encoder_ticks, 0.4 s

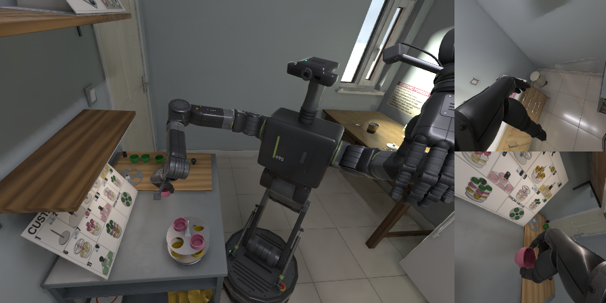R joints 103 52 -111 101 74 -114 117, 415 -384 151, -34 -6 -94, 18 -98 0, 29, tips 15 16 125, 15 74 125, 6 45 63, -10 43 56, -22 41 51. L joints 131 40 -66 80 87 -115 40, 421 244 579, 0 0 -100, -100 0 0, 96, tips 15 12 123, 21 -106 124, 4 -106 125, -13 -107 122, -28 -104 102. Torso joints 325. Base. Camera 823 132 783, -72 -42 -56, -55 83 9
3223,2644,786,3192,2893,756,3375,29,15,16,125,15,74,125,6,45,63,-10,43,56,-22,41,51,3535,2504,1292,2960,3041,740,2499,96,15,12,123,21,-106,124,4,-106,125,-13,-107,122,-28,-104,102,325,0,0,2048

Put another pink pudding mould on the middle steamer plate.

3275,2409,697,3002,3030,817,3396,14,16,27,123,16,65,124,6,45,62,-11,42,57,-21,41,51,3536,2503,1292,2958,3041,738,2498,96,15,12,123,21,-106,124,4,-106,125,-13,-107,122,-28,-104,102,324,0,0,2048
